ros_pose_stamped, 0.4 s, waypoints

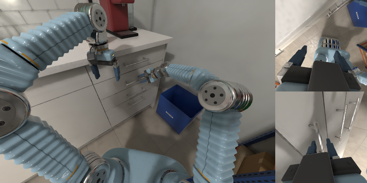R 631 86 668, 30 73 -62, -46 -46 -76, 36. L 395 219 835, 0 0 -100, 0 -100 0, 94. Camera 54 14 1092, 71 12 -69, 17 -99 0
right_pose: {position: {x: 0.6308, y: 0.0856, z: 0.6678}, orientation: {x: -0.853, y: 0.284, z: -0.030, w: 0.437}}
right_gripper: {position: 0.0362}
left_pose: {position: {x: 0.3945, y: 0.2191, z: 0.8350}, orientation: {x: 1.000, y: 0.000, z: -0.001, w: 0.000}}
left_gripper: {position: 0.0940}

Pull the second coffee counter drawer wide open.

right_pose: {position: {x: 0.6364, y: 0.0989, z: 0.6561}, orientation: {x: -0.853, y: 0.284, z: -0.032, w: 0.437}}
left_pose: {position: {x: 0.3943, y: 0.2192, z: 0.8351}, orientation: {x: 1.000, y: 0.000, z: 0.000, w: 0.000}}
